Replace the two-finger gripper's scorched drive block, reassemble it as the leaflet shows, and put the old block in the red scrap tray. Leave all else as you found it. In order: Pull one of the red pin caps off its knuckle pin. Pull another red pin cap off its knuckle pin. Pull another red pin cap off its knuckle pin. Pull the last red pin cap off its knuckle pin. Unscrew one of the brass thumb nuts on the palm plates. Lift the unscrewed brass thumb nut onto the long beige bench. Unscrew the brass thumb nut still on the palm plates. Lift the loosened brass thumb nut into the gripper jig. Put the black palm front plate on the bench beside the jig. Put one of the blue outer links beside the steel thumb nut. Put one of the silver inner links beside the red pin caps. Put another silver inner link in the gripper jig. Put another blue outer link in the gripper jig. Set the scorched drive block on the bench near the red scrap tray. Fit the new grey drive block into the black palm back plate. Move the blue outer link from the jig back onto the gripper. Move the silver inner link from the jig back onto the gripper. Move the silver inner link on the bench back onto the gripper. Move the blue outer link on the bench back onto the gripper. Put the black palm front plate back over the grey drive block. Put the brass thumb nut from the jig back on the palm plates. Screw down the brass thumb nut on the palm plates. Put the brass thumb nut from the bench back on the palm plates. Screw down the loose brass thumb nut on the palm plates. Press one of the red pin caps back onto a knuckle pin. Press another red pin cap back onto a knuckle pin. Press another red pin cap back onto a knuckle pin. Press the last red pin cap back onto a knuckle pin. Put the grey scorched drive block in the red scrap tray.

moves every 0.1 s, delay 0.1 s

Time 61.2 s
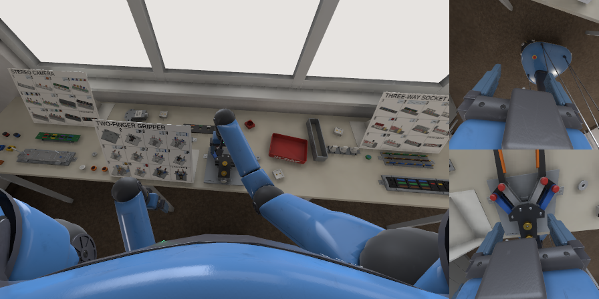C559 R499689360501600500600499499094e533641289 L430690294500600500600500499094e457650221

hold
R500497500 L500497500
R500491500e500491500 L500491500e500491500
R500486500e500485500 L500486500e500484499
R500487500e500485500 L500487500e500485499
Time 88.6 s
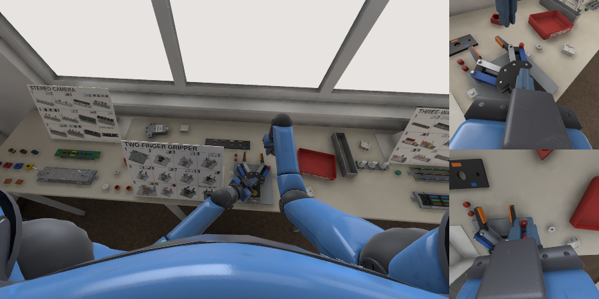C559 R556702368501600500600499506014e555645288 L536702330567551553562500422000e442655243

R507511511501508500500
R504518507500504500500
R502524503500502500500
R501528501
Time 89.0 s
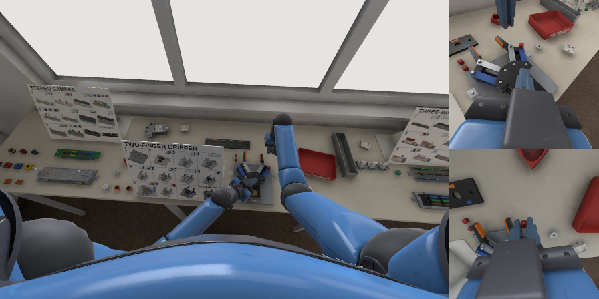C559 R558709372501600500600499495014e556642293 L536702330567551553562500422000e442655243

R501529500
R501524500
R501518501
R501514501
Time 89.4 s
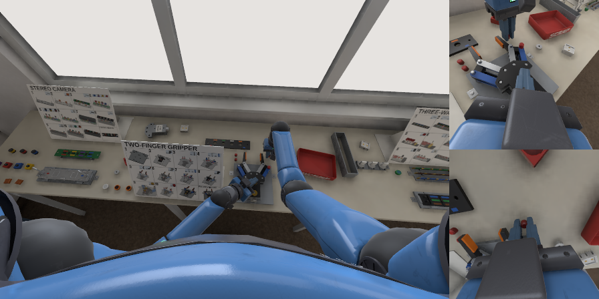C559 R559720371501600500600499495014e556641294 L536702330567551553562500422000e442655243

R501510500500500500515
R501505500500500500512
hold
hold
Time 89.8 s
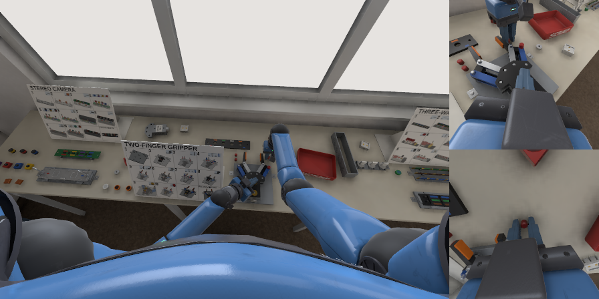C559 R559723371501600500600499495027e556641296 L536702330567551553562500422000e442655243

R500501500
hold
hold
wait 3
R500493501
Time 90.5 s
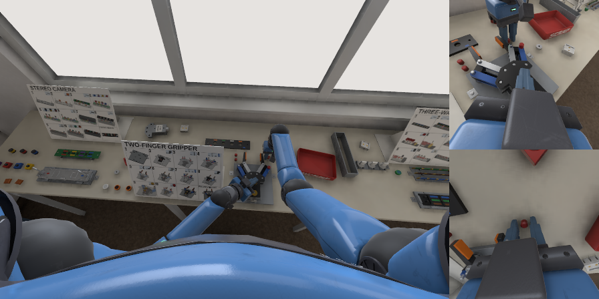C559 R559723371501600501600499495026e556641295 L536702331567551553562500422000e442655243

R500484501
R500475500
R500470500
R500472500
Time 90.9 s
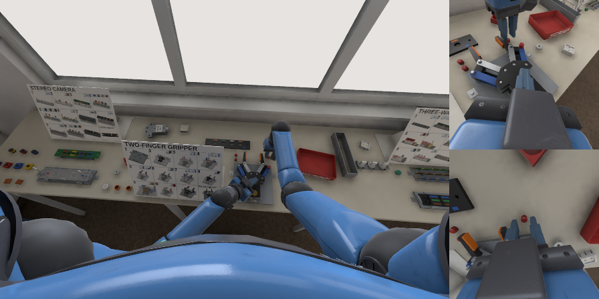C559 R559716371501600501600499495026e556642293 L536702331567551553562500422000e442655243

R500477500499499500500
R500484497499497500500
R499489493500495500500
R497493487500491500500
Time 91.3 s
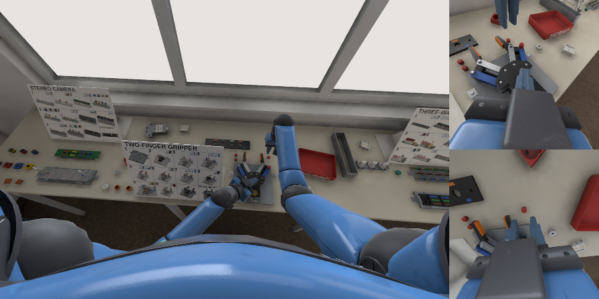C559 R559705370501600501600499497026e556643291 L536702331567551553562500422000e442655243

R495494482499488500500
R493497475499484500500
R493499471500481500500
R495501473500482500500
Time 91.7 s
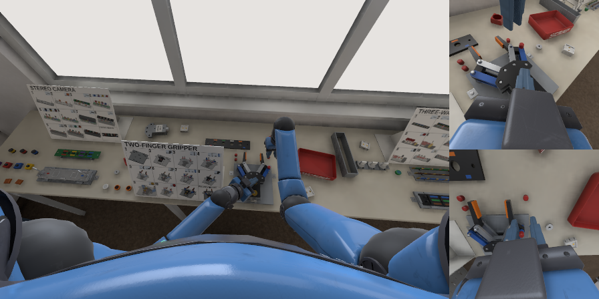C559 R557702362501600501599499515026e555648282 L536702330567551553562500422000e442655243

R497501478499486500500 L499509499
R497502485499491500500
R498502491
R499502496499499501500
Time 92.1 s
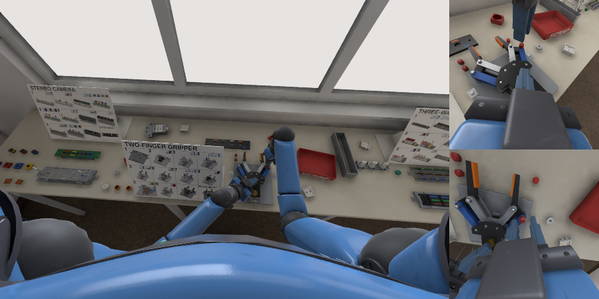C559 R555702352501600501593499536026e555651272 L536702331567551554562500422000e442655243

hold
R501500501500500500500
R501500501
hold
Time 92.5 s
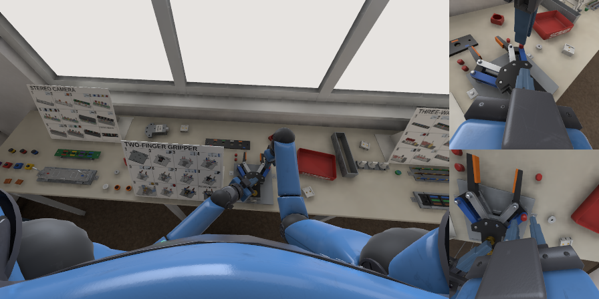C559 R555703350501600501593499537026e555652271 L536702330567551554562500422000e442655243

hold
R500506501
R500512502
R501515502
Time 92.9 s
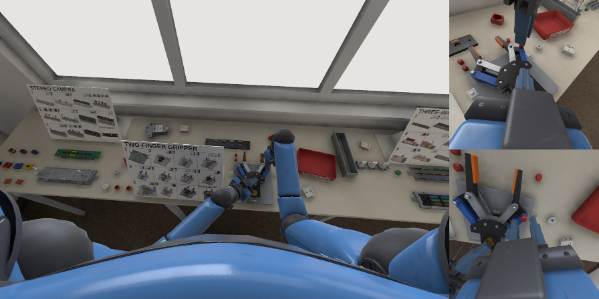C559 R555704350501600501593499537026e555652271 L536702330567551554562500422000e442655243

R501514501
R500511501
R500509501
R500505501
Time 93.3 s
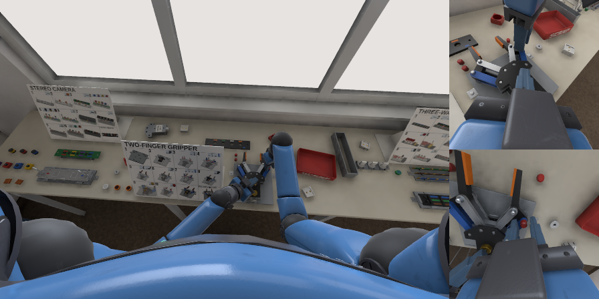C559 R555710350501600501593499537026e555652271 L536702330567551554562500422000e442655243

hold
R500500501500499500483
hold
hold
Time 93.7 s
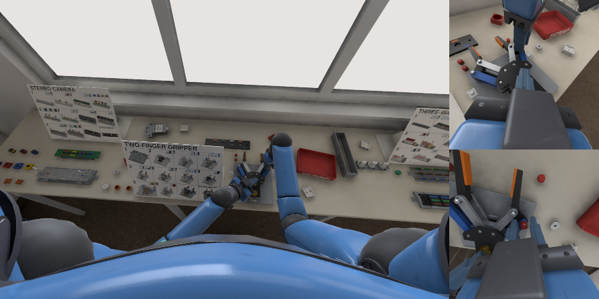C559 R555710350501600501593499538026e555652271 L536702330567551554562500422000e442655243

hold
hold
hold
hold
R501501501500501500494
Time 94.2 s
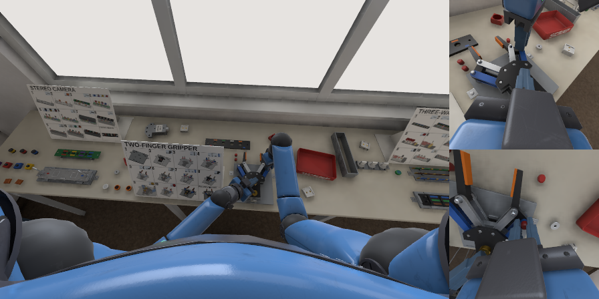C559 R555710351501600501593499538014e555652271 L536702330567551554562500422000e442655243

hold
R501501501500500500504
hold
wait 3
R501496501
